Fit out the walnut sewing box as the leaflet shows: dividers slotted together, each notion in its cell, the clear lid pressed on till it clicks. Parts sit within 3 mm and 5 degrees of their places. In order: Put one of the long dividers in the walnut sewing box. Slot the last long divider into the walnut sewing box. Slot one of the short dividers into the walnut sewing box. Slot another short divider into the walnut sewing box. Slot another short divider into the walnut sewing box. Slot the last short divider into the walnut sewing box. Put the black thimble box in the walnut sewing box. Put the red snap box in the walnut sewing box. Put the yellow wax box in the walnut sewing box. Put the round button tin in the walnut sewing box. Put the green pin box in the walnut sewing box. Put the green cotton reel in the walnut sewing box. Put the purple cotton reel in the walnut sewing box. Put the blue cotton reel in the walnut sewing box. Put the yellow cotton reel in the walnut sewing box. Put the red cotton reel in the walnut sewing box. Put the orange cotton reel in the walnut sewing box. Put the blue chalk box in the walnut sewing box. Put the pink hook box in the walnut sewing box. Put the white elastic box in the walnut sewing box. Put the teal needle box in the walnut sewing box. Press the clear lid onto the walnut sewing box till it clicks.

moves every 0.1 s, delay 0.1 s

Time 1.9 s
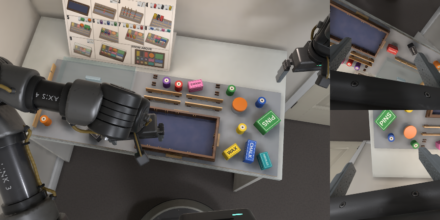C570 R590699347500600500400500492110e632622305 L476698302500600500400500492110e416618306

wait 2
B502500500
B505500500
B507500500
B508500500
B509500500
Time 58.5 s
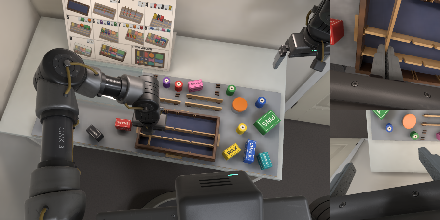C570 R590699358500600500400500492110e632621316 L481768330500600500598500483003e433660330

L500505500
L500505500
L500506500
L500506499
L500505499
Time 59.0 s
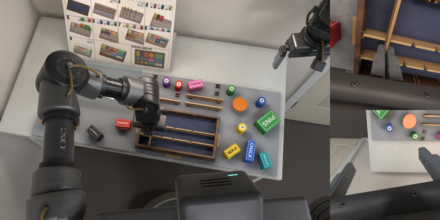C570 R590699358500600500400500492110e632621316 L481771330500600500598500483003e434662330

L500504500
L500503500
hold
hold
L500503500500500500514
L500503500500500500513
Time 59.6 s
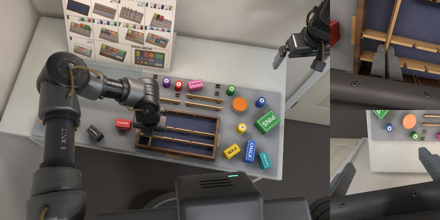C570 R590699358500600500400500492110e632621316 L481772330500600500598500483003e434663330

hold
hold
hold
hold
L499497500
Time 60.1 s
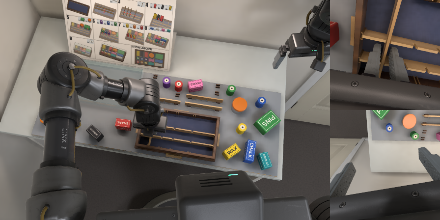C570 R590699358500600500400500492110e632622316 L481772330500600500598500483016e434664330

L499494500
L500489500
L500484500
L500480500500501500500
L500479501500502500500
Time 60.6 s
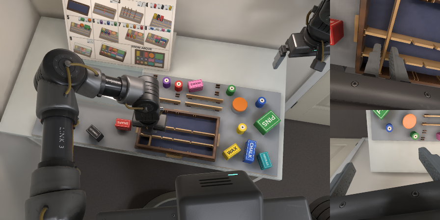C570 R590699358500600500400500492110e632621316 L481767330500600501598500482016e433660330

L501482503499505500500
L501487506499508500500
L502493509500513500500
L502497512500516500500
L502499513500517500500
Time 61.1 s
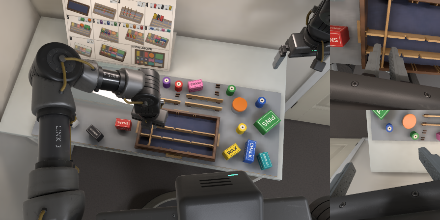C570 R590699358500600500400500492110e632621316 L482760333500600500595500468016e433654330

L503499513500517500500e508493501
L503500512500518500500
L503500513500518500500e504500501
R500500500 L502500512500517500500e500507500
R500500500 L503500513500517500500
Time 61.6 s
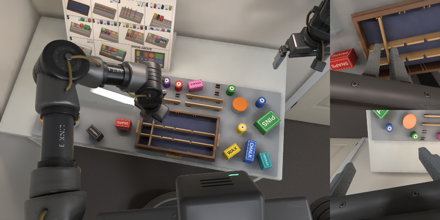C570 R590699358500600500400500492110e632621316 L483760340500600500580500440016e436652331

L503500513500518500500
L503499513501518500500
R500500500 L503499513501518500500
L503500512500518500504
L503500513500518500500
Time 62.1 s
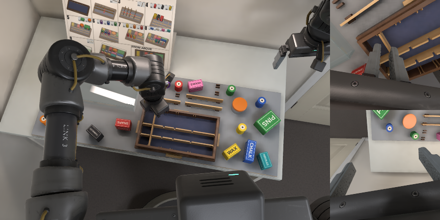C570 R590699358500600500400500492110e632621316 L485760347500600500557500418016e439652331

L503500513500517499500
L502500513500517500500e504501501
L502500512500518500497
L502500512500518500500e506503500
L502500513500517500500
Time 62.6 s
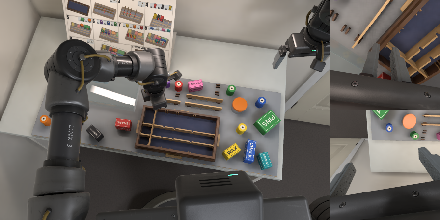C570 R589699358500600500400500492110e632622316 L486760353500600500528500404020e443652331

L503500513500517500500
L503499513500517500500e507502501
L503500512500517500500e504506501
L502501511500517500500e504509500
L502503510501514500504
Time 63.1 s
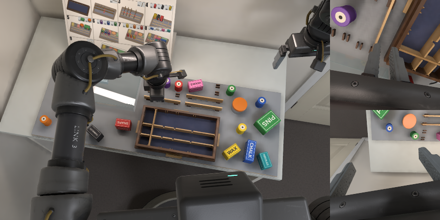C570 R590700358500600500400500492110e631622316 L488760360500600499497499400017e447653331

L501505508501510500500e504508500
R500501499 L501510504500507500500
L501511502e501514499
L500511501500501500497
L500510501
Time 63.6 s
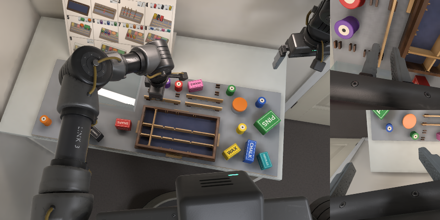C570 R590699358500600500400500492110e632621316 L488764363500600499483499402021e449658331

L500506500
L500504499
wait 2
L500500500
L499500500
hold
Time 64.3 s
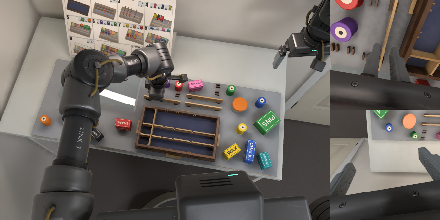C570 R589699358500600500400500492110e632622316 L488767363500600500483500402018e449661331

hold
L500501500
L500503500
L500506500
L500508499
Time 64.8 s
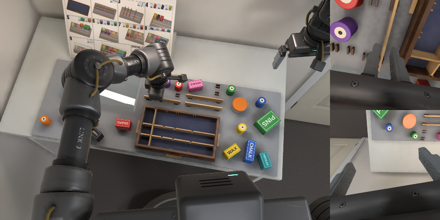C570 R589699358500600500400500492110e632622316 L488768363500600500483500402018e449662331

L500509499
L499509500
L499509501
L500509500
L500507500
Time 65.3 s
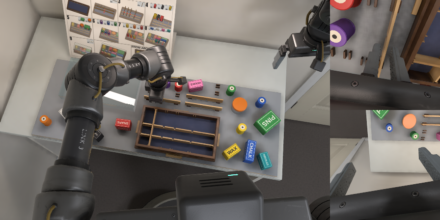C570 R589699358500600500400500492110e632622316 L488772363500600500483499401018e450665331

L499504500
hold
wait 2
L500500500500500500482
hold
hold
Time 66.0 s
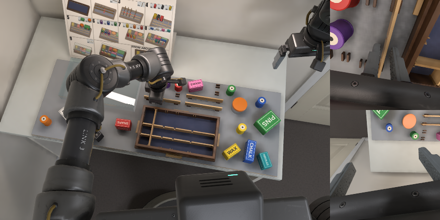C570 R589699358500600500400500492110e632622316 L488774363500600500483500402018e451667330

hold
hold
hold
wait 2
L500497500
L500494500
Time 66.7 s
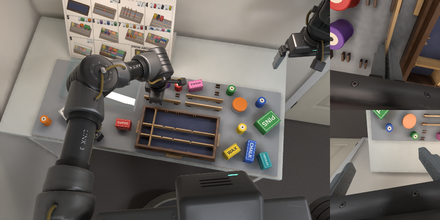C570 R589699358500600500400500492110e632622316 L488774363500600500483500402003e451667330

L500489500
L500484500
L500480500
L500477500
L500478499500499500500
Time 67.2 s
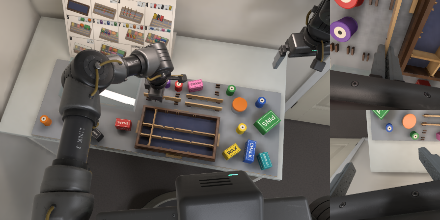C570 R589699358500600500400500492110e632622316 L488767363500600500483500402003e449662331

L500480497500497500500
L500485494500493500500
L501489492500489500500
L501494490499486500500
L501498488499484500500
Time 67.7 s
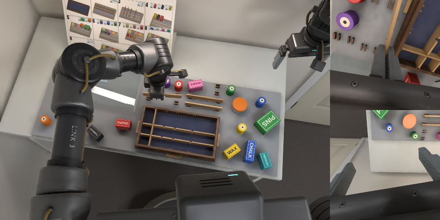C570 R589699358500600500400500492110e632622316 L488758360500600500495500400003e446655331

L501501486500482500500
L501501485500481500500
L501500485500481500500
L502499485500482500500
L501500486500482500500
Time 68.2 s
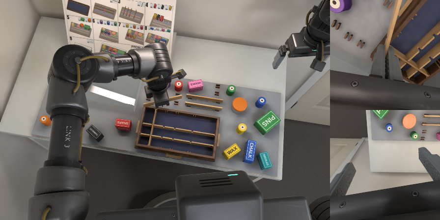C570 R589699358500600500400500492110e632622316 L489758353500600500527500404003e442657331

L502500486500482500500
L502500486500482500500
L501499486500482500500
L501500486500481500500
L501500486500481500500
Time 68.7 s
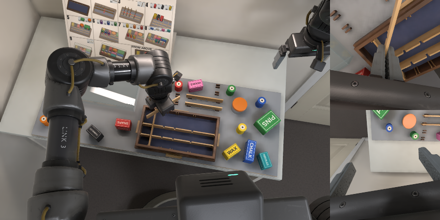C570 R590699358500600500400500492110e632622316 L490758346500600500557500418003e438660331

L501500486499482500500
L501500486500482500500
L502500486500482500500
L502500486500482500500
L501500486499482500500
